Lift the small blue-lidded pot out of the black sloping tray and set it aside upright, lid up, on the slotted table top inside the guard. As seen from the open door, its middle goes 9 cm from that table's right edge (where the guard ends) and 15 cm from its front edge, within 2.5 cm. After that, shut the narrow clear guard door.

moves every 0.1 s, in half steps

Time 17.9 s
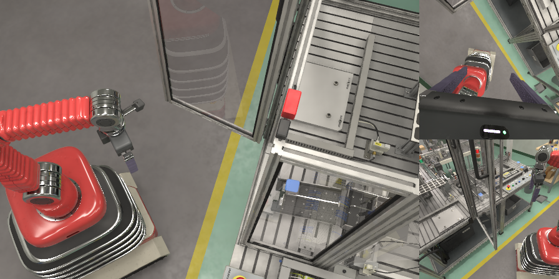C567 R445830378500600500547500412128

R500498500500500500460
R508500500501502499460
R521504502502506496460
R547512504503512492500
R575522505506518486500
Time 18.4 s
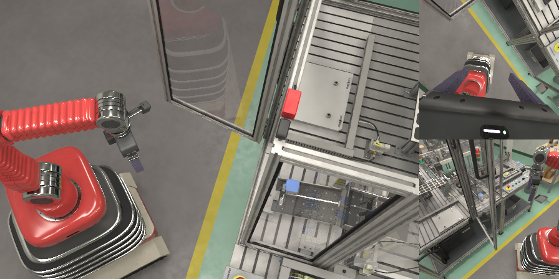C567 R450831378503600501543500410120

R596528505506522483460
R606530507507524481460
R610532505508526479460
R613530503507526478464
R613530503504526478500
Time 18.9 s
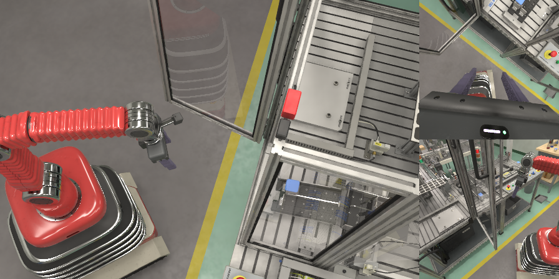C567 R481841379522597504519500402071

R610530503504526478500
R609532504503524476500
R607534505501524477500
R606536504501524477500
R606536498500524479500
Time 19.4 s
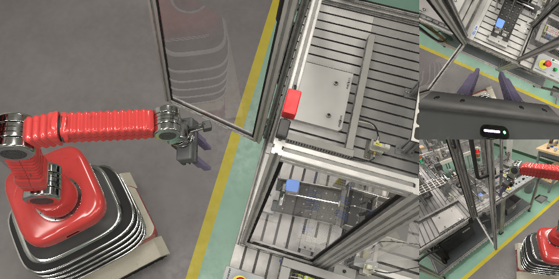C567 R510851380540592499496500400057

R606538495498522480500
R606540495498520480500
R604542495498516483500
R603542498498514486500
R605544497498514486500
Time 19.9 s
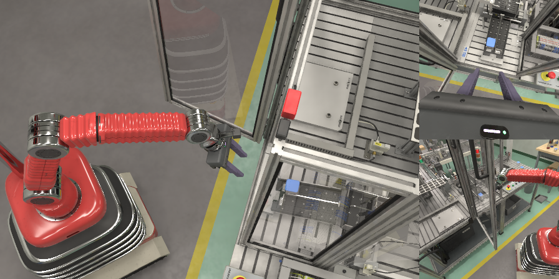C567 R538863378551586489480500402057

R604546495498512486500
R601546492498510489500
R595546492498508491500
R590544489499506493500
R581542486499504496500
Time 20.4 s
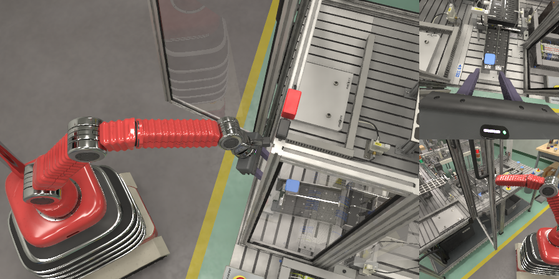C567 R564877375555582484472500404057

R566536486499502496500
R546524491
R526510496
hold
hold
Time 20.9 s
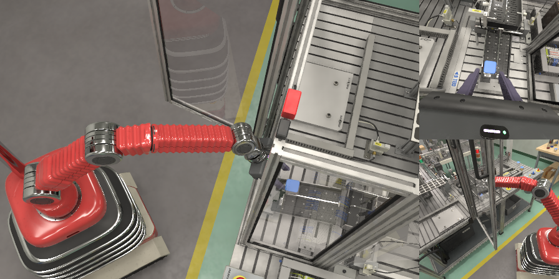C567 R572882374556581483471500404057

hold
hold
hold
R499492499
hold
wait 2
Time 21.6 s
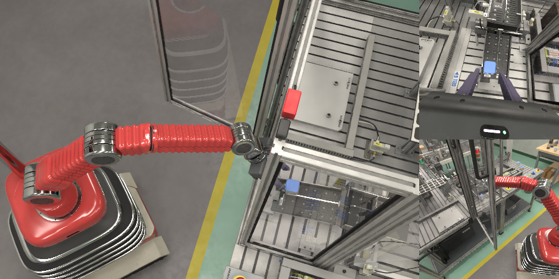C567 R572881374556581483471500404057

R509508495
R522522491500498500500
R532538487
R536546486500498500500
R530540489
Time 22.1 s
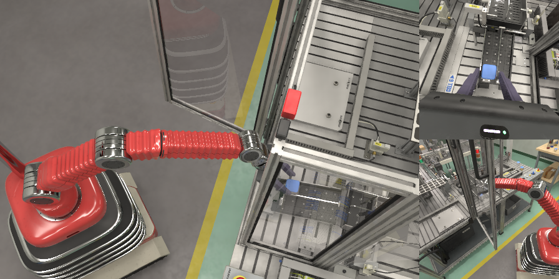C567 R579891371556581484473500404057

R519524494
R509508498
hold
hold
R499496499500500500480
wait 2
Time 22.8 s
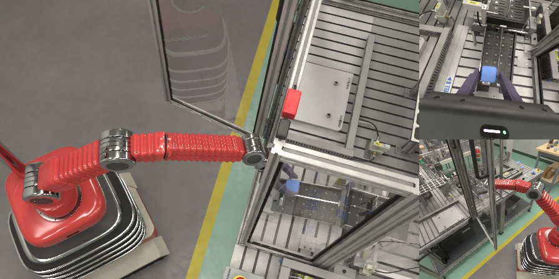C567 R581893370556581484473500404057

hold
hold
hold
R500494500
R499482501500500500493
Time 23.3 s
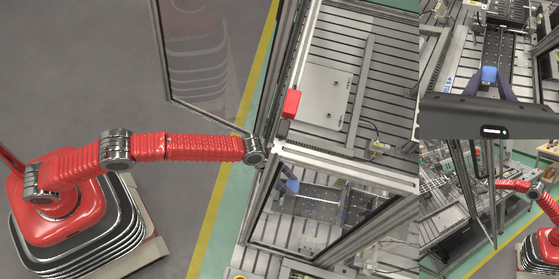C567 R581893370556581484473500404043

R496468501500500500504
R492454500
R489448499
R490454501
R493464501
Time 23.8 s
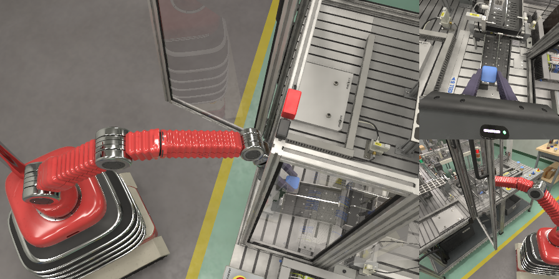C567 R579884371556581484473500404043

R497480500
R500490500
hold
hold
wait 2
R498496483501504501500
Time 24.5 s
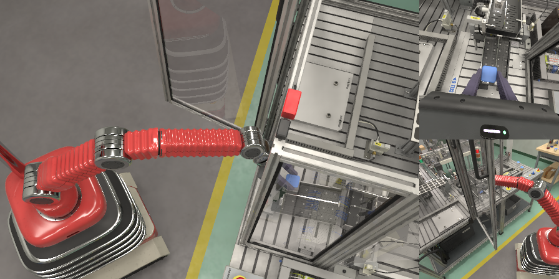C567 R579881371556581484473500404043

R496496463501508504500
R493496436504514510500
R490494417505520514500
R489502407506522516500
R491512406506522516500
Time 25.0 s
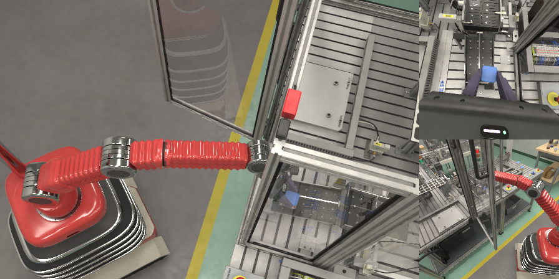C567 R577881353546587480459500409043

R490536409505520514500
R490558420505518512500
R496578447504512507500
R501584475
R502568490500502500500
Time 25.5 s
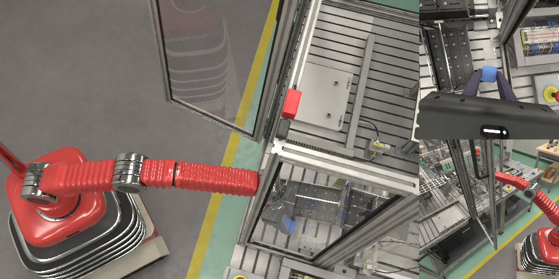C567 R575898336535591479448500415043

R501542499
R501524501
R500516500500500500515
R499506499500500500513
hold
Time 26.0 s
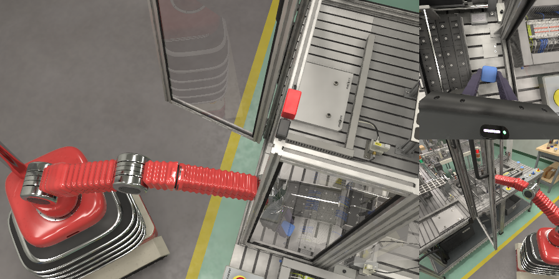C567 R576906336535591479447500415043

hold
hold
R500496500
hold
hold
